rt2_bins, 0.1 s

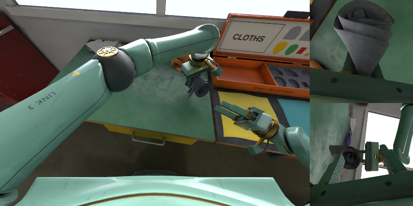R 378 -242 929, 58 81 -2, -32 26 91, 70. L 538 -180 887, 7 -15 -99, -37 92 -16, 17. Base. Head 0 57. Camera 170 0 1279, 54 0 -84, 0 -100 0

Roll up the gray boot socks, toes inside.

0 128 128 128 128 128 128 92 124 130 127 128 128 126 227 128 128 128 128 128
